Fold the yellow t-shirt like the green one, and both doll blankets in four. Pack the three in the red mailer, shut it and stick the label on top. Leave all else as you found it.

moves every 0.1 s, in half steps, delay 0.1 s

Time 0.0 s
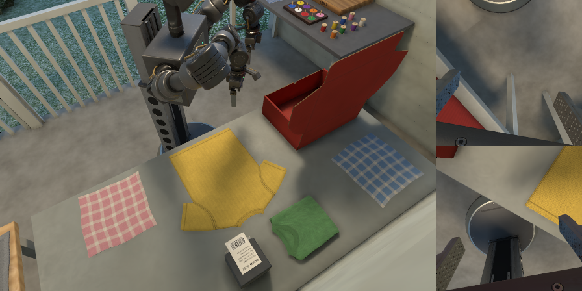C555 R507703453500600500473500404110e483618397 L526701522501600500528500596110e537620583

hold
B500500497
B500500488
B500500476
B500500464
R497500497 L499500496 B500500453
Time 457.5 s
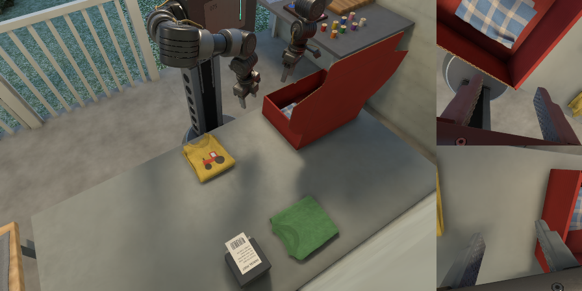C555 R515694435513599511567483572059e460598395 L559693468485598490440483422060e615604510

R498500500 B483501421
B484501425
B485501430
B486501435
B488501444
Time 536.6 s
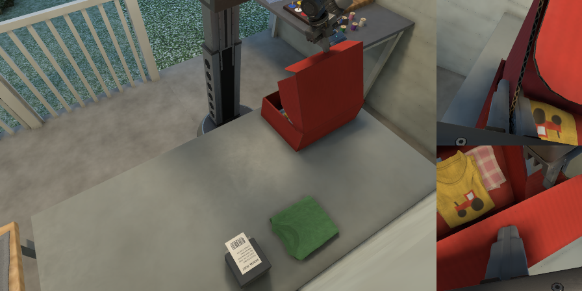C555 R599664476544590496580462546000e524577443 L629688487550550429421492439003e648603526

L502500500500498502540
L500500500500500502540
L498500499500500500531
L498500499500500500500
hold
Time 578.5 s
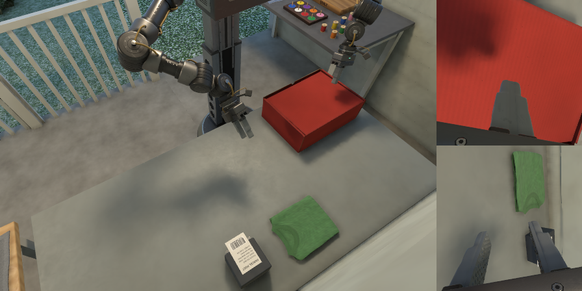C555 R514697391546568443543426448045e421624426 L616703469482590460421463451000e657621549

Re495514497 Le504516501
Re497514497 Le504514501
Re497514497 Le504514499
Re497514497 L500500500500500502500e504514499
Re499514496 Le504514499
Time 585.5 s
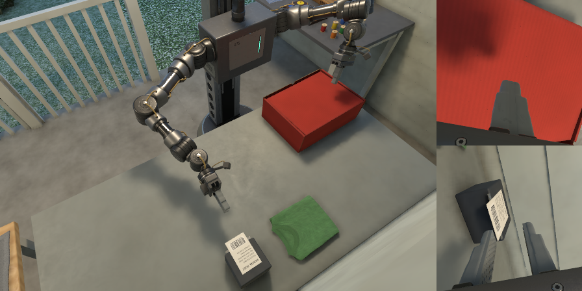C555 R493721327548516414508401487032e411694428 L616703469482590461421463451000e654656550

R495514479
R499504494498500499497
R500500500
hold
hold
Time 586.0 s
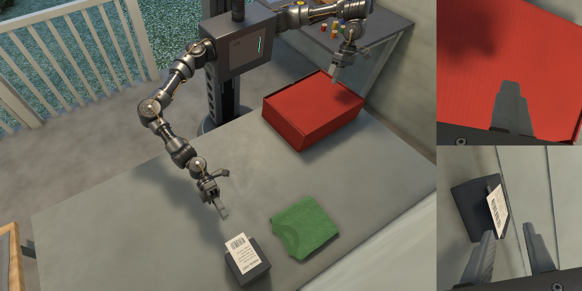C555 R492723323548512413506401489032e415697426 L616703469482590461421463451000e654656550

hold
hold
R500500500500500500497
R501504496500500498507
R502508491
R502510491
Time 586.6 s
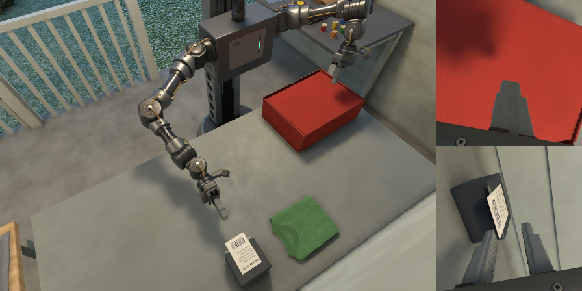C555 R492724322549512413505401489029e415698426 L616703469482590461421463451000e654656550

R502508491498500500500
R502506491498500499500
R502506491498500499503
R502508491
R502508491498500500496
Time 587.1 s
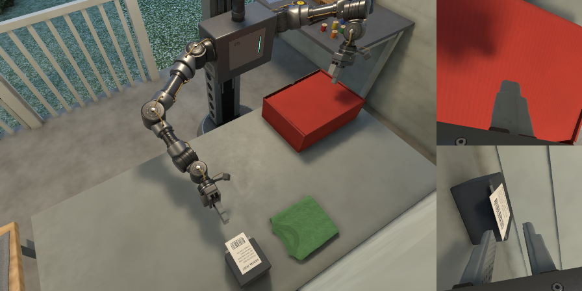C555 R493726320549510413505401491032e418700425 L616703469482590461421463451000e654656550

R504508491498500499500
R504506491
R504506491
R504506491498500499500
R504506491
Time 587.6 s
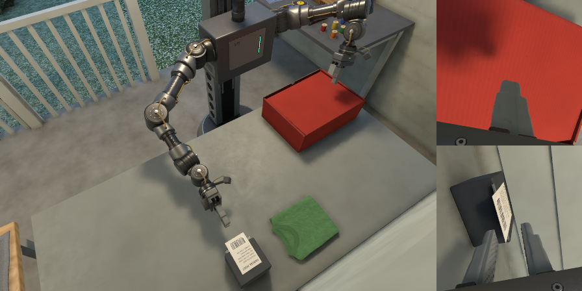C555 R494728317549509413504400492028e421701424 L616703469482590461421463451000e654656550

R504506491
R502506491500500500497
R504506493498500499500
R504506491
R506506490
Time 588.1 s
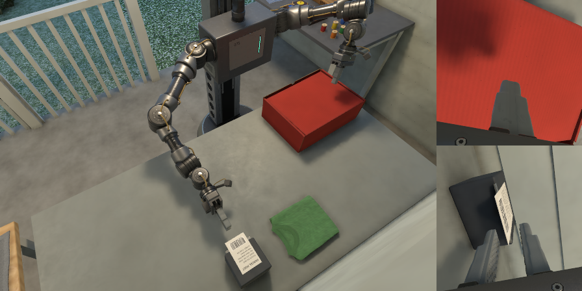C555 R495729315549507413503400494025e424703423 L616703469482590461421463451000e654656550

R504504489
R506504490
R506504490
R506504490498500499503
R504504491
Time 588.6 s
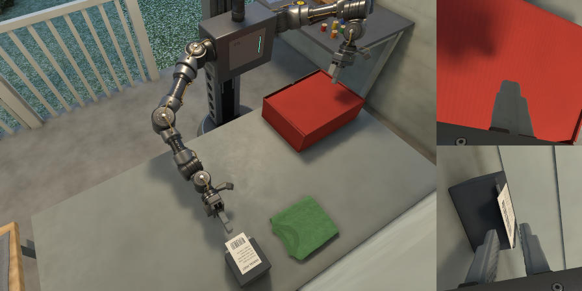C555 R496731312549507413503400494025e428705422 L616703469482590461421463451000e654656550

R506504490500500500500
R506502490500500500497
R506502490
R504504491
R506504490
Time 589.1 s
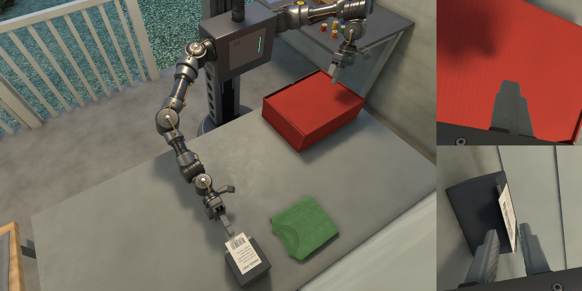C555 R497731310549506413502400495025e431707421 L616703469481590461421463451000e654656550

R506502490
R508500490
R506500488
R506500488500500500503
R504500489
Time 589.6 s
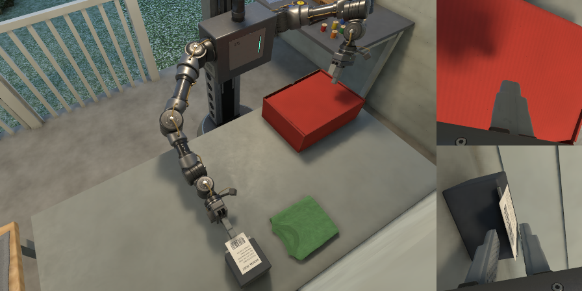C555 R499732307549506413502400495025e435708420 L616703469482590461421463451000e654656550

R506500490
R508500490500500500497
R506500490
hold
R501498498
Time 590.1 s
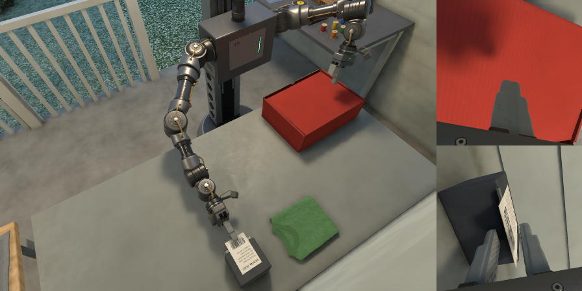C555 R500732305549506413503400495025e440709419 L616703469481590461421463451000e654656550

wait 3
R500500500500500500503
hold
hold
R500500502500500500497
hold
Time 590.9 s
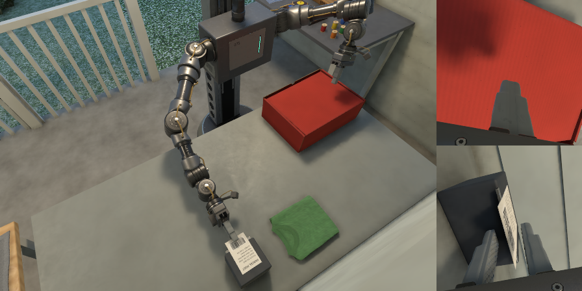C555 R500732304549506413502400495028e440709419 L616703469481590461421463451000e654656550

hold
R500500500500500500497
hold
R500502500500500500497
hold
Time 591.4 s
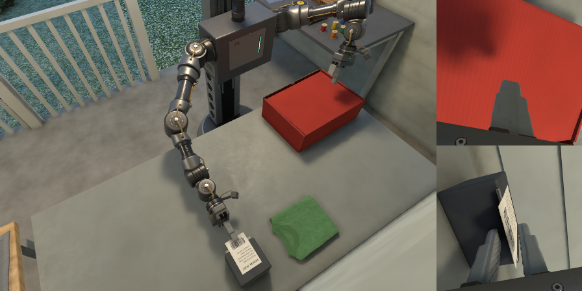C555 R500732305549506413502400495022e440709419 L616703469481590461421463451000e654656550

R500500500500500500497
hold
R500498500500500500497
hold
R500500500500500500497
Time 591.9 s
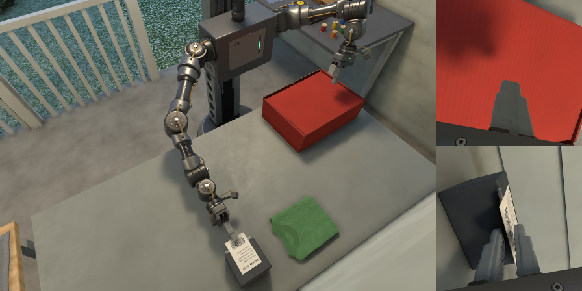C555 R500732304549506413502400495013e440709419 L616703469481590461421463451000e654656550

hold
R500500500
R500498500500500500497
hold
R500500500500500500497
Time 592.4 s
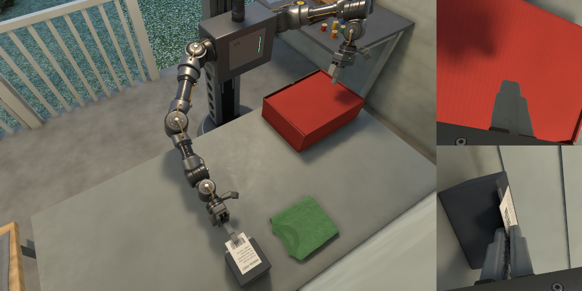C555 R500732304549506413502400495004e441709419 L616703469481590461421463451000e654656550

hold
hold
hold
hold
hold
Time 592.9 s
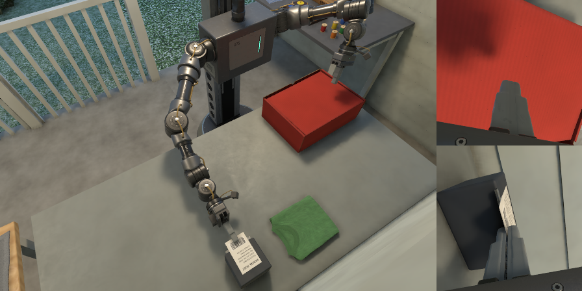C555 R500732304549505413502400495000e441709419 L616703469481590461421463451000e654656550

R499504502
R497502505
R496500507502500501500e488486501
R494496510
R493494514502498501500
R491492516
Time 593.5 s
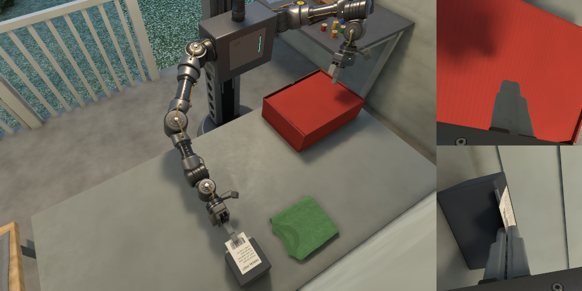C555 R500732305549506413503400495000e440707419 L616703469481590461421463451000e654656550

R492492510
R496494509
R496494509
R496492511
R494492512
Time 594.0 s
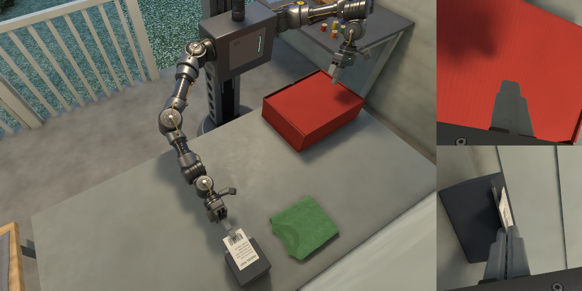C555 R499730308550507414503400494000e434705420 L616703469481590461421463451000e654656550

R494494510
R494496510
R494494510
R494494510
R494494510
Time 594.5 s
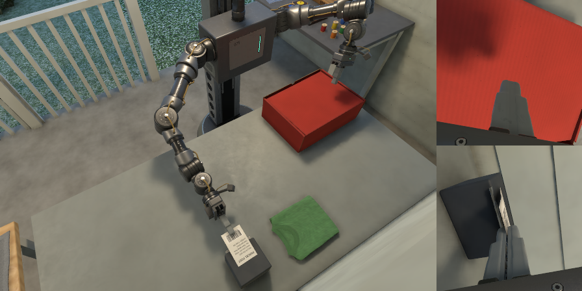C555 R497729310550507414503400494000e430704421 L616703469481590461421463451000e654656550

R494494510
R496494509
R496494509
R496496507
R497498505
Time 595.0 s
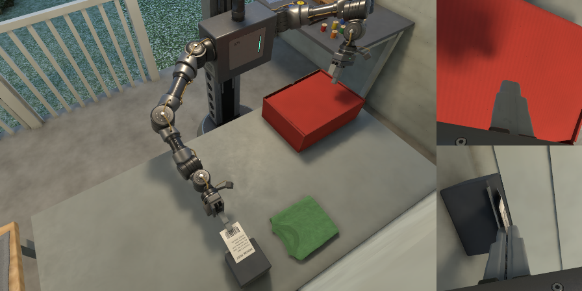C555 R496727313550507414503400494000e427703422 L616703469481590461421463451000e654656550

hold
hold
hold
R496484511
R494468526500498500500
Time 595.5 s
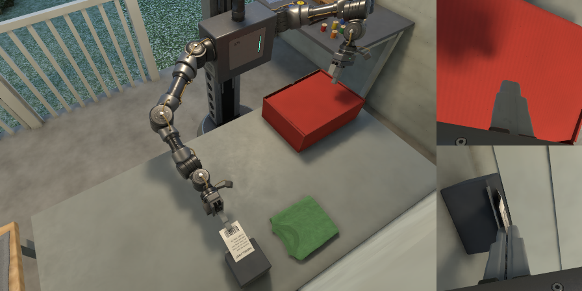C555 R496727313550507414503400494000e426702422 L616703469481590461421463451000e654656550

R491446541500496500500
R494436553500494500500
R498440560500490502500
R504454563500486502500
R511464563500480500500
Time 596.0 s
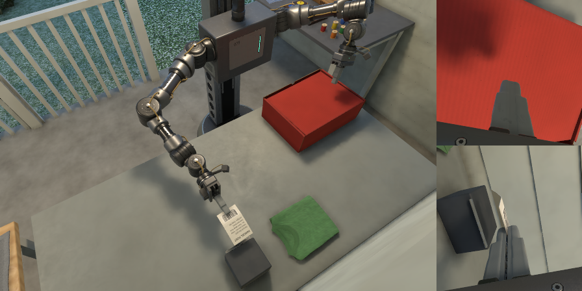C555 R494714325554507416504400494000e414696426 L616703469481590461421463451000e654656550

R518470568500476500500e458478524
R527474572500472500500e464480523
R536476576500470500500e473484517
R543478580502470500500
R546480584502470501500
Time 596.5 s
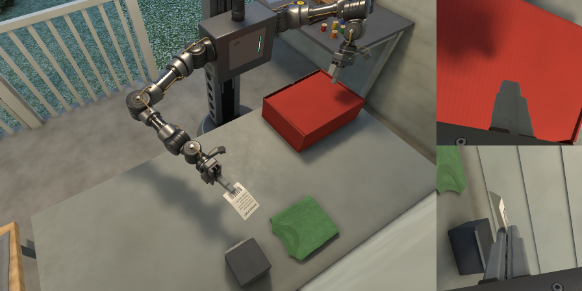C555 R500707343570507429505400495000e405691432 L616703469481590461421463451000e654656550

R551480585500470502500
R553482586500470500500
R557484587500470500500
R557486587500470500500
R560486589500470500500
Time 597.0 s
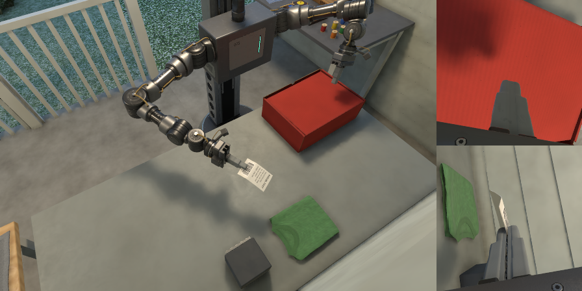C555 R513703364586508449507400496000e401689434 L616703469481590461421463451000e654656550

R557488587500470500500
R555488586500470502500e510492491
R552490582500472502500e512488489
R550490581500472500500e514490489
R545492580502470500500
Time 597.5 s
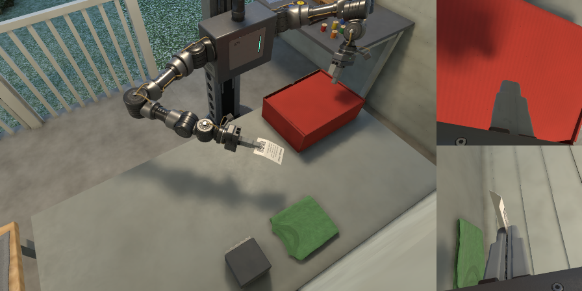C555 R527700385595509471509400498000e403688433 L616703469482590461421463451000e654656550

R540492577500470500500
R538490573500470500500
R536494574500468500500
R535492572500468500500
R535494570500468500500
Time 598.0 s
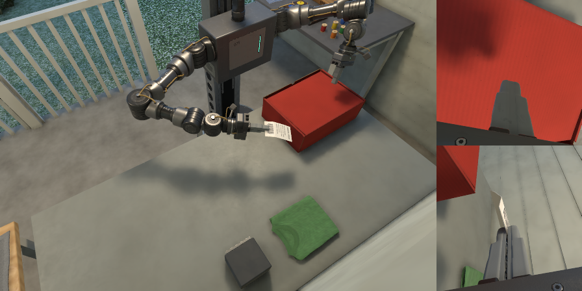C555 R536698404600509497509400500000e407687430 L616703469482590461421463451000e654656550

R535492570500468500500
R532496568500470500500e531492483
R530496565500470500500
R523498554500476500500
R517498539500482500500
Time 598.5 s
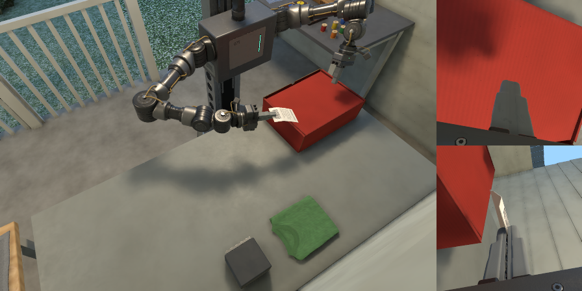C555 R544697421597509523509400502000e415686426 L616703469482590461421463451000e654656550

R509498522500490500500
hold
hold
hold
R512500509500496500500 L498500500
R527502520500494502500 L498500500502500500500
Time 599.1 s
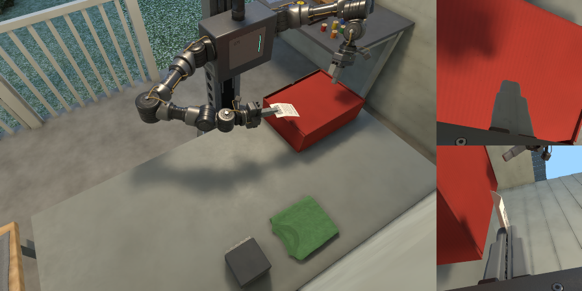C555 R546696425595509529509400503000e417686424 L616703469481590461421463451000e654656550

R543504533499490502500 L495500497e491486498
R553504541499488504500e555490479 L491500496502500500500e489482496
R556506545499484504500 L484502493502500500500e488482493
R554506545499484504500 L480502492504500499500e487480489
R551512544497484505500 L475502491e485476487
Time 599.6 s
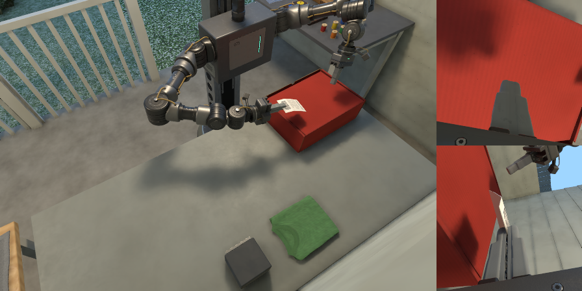C555 R556697433592511537511401504000e428685420 L614703468482591462421464451000e652653549

R548512540497486505500 L473502490504502499500e480470486
R544512537499486504500 L469502489e480470484
R541516534499486504500 L466504485504500499500e480478476
R538528530497488505500 L459510483504500499500e477488464
R535540527497492505500 L452514478506502499500
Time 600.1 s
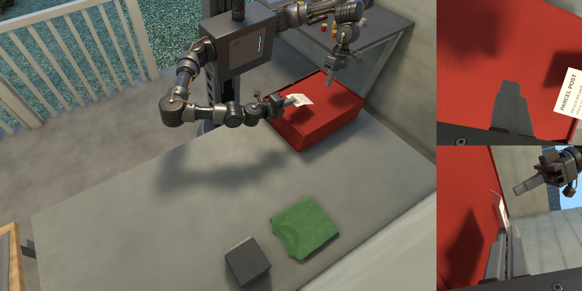C555 R568700443586515549514401507000e443684416 L607704465482592465420466450000e648647544

R525542521497496503500 L454516480
R518534514499496502500 L461512482504500499500
R508524508 L473508490
R503514503 L482504492
R498510499 L484504493
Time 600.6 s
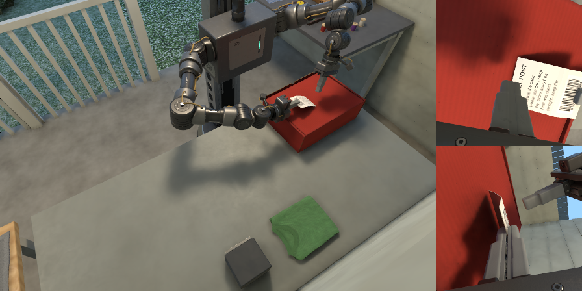C555 R574709447583519553516402510000e452687415 L597707461483593468420468449000e642646535

R495510497 L479504490
R495512497 L477508489502500500500
R495514497 L479510488
R498514499 L479510488
R498512499 L481510490
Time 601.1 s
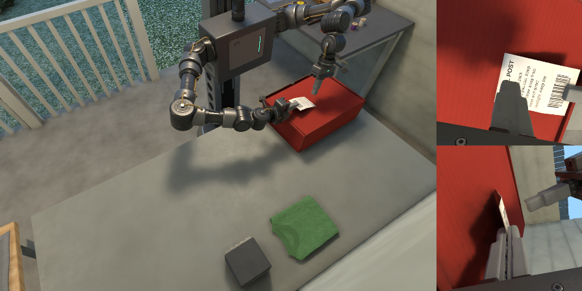C555 R573712447583519553516402510000e451689415 L592709458483594469420469449000e640646531

R498510500 L481512490
R498512499 L481514490
R498510500 L484514491
R498508499 L488512494
hold
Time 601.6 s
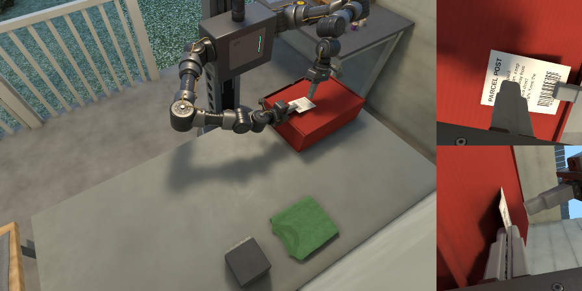C555 R573715446583519553516402510000e451691415 L588712456483594469420469449000e637647526

hold
R500500502
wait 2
L500502500
L498506500
L498510500500502500500
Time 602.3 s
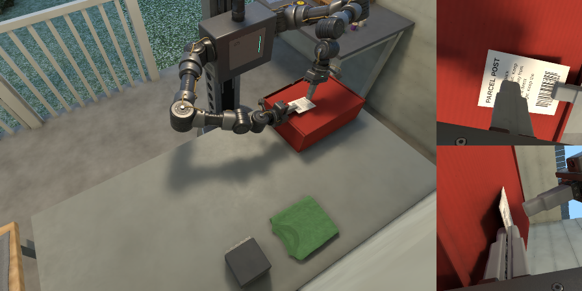C555 R572716446583519553516402510000e450691415 L587713456483594469420469449000e637648526

L498510500
L498510500
L498510500
L499512502500500498500
L499512502
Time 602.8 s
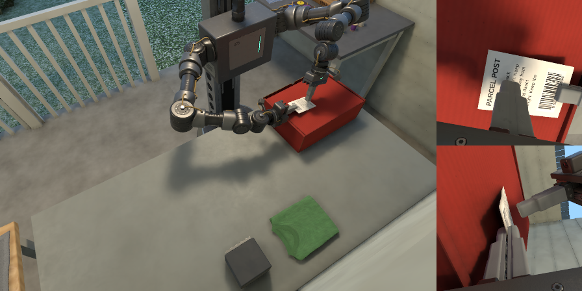C555 R573716446583519553516402510000e450691415 L587715456483594469419469450000e638649525

L498510500
L500510500
L500510500
L500510500
L500510500
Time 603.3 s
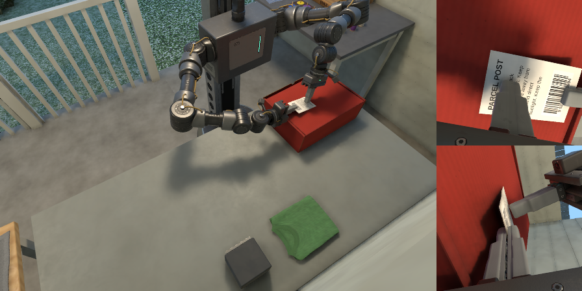C555 R572716446583519553516402510000e450691415 L587718456484594469419469450000e638651524

L500510500
L500512500
L500514500
L500516500
L500500500
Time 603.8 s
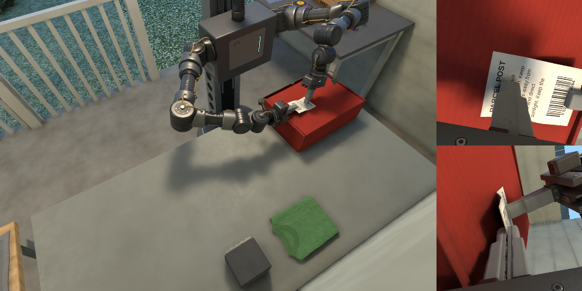C555 R573715447583519552516402510000e451691415 L586720456484593468419469450000e638652524

hold
hold
hold
hold
hold
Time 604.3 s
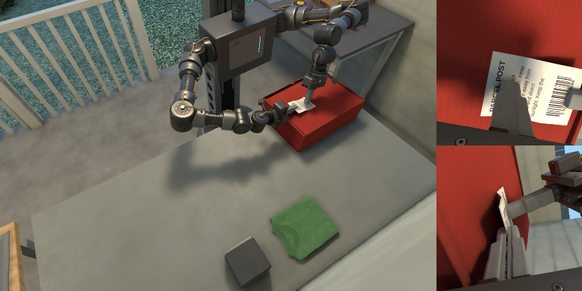C555 R573716446583519552516402510000e450691415 L586719456484594469419469450000e638652524

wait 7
L500504502
hold
R500500500500500500511 L500506500
R500498500
R500498500500500500507 L500504500
R502498500
R502498500
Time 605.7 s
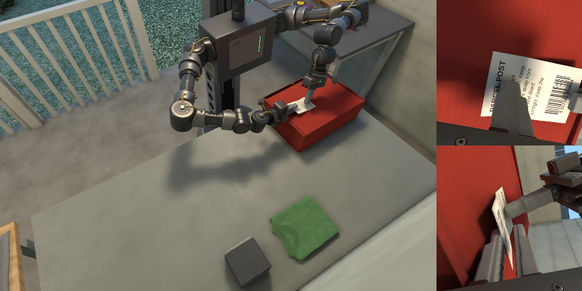C555 R572715446583519552516402510012e450691415 L586720456484594469419469450000e638652524

hold
R500500500
R495500497
R490498494
R483498490
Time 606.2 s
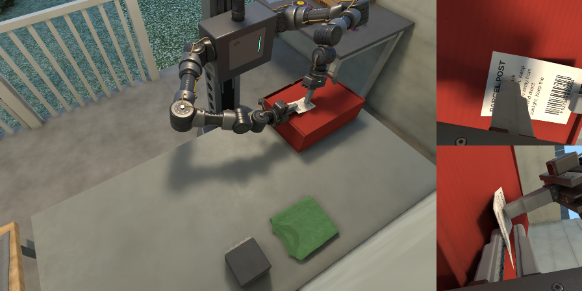C555 R572715446583519552516402510012e450691415 L586720456484594469419469450000e638652524

R478498487
R476498483
R476496483
R476498485
R478498487
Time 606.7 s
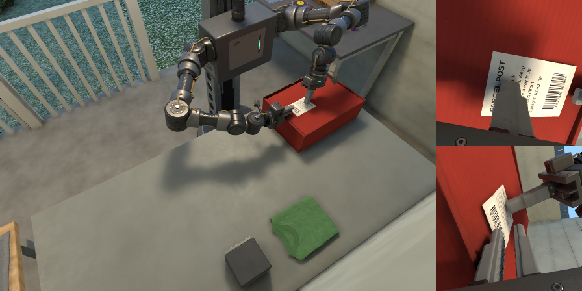C555 R567714443583519552516402510012e445690416 L586720456484594469419469450000e638652524

R483500490
R490500492
R495500495
hold
R500500500
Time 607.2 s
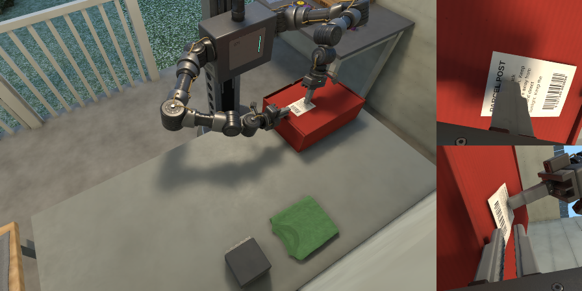C555 R563714441583519552516402510012e441690417 L586720456484594469419469450000e638652524

hold
hold
L500506500
L500508500
L500510500
hold
L500510500
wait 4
L500498500
L500488500
L493478496
L484474491
